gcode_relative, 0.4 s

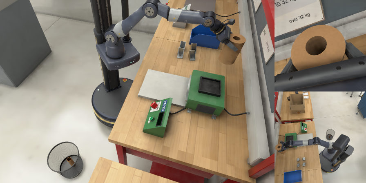R 650 544 1175, 62 57 -53, 67 -74 0, 97. Camera 1186 -395 1831, -56 30 -77, 46 89 1

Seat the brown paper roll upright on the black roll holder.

G91 G1 X29.9 Y-48.1 Z6.4 A-0.2 B-0.3 C-3.6 S86.9
